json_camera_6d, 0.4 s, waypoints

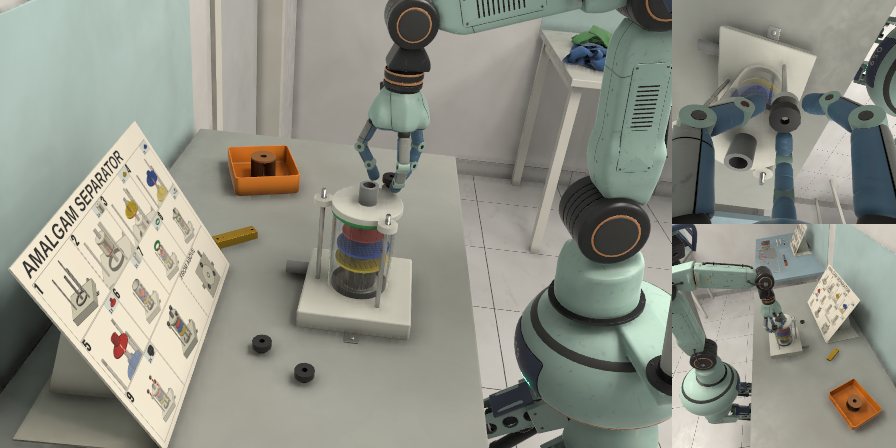R 90 -78 1085, -7 86 51, 94 23 -27, 39, tips 0 -28 147, 24 13 146, -24 14 147. Base. Camera 685, 7 -86 -51
{"arm": {"position": [0.090, -0.078, 1.085], "rotation": [0.347, -0.454, 0.820, 0.935, 0.233, -0.267], "gripper": 0.039, "thumb": [0.000, -0.028, 0.147], "index": [0.024, 0.013, 0.146], "middle": [-0.024, 0.014, 0.147]}, "base": [0.000, 0.000, 0.000]}

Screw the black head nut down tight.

{"arm": {"position": [0.090, -0.078, 1.085], "rotation": [0.194, -0.486, 0.852, 0.979, 0.158, -0.133], "gripper": 0.025, "thumb": [0.000, -0.019, 0.147], "index": [0.018, 0.010, 0.146], "middle": [-0.017, 0.010, 0.147]}, "base": [0.000, 0.000, 0.000]}
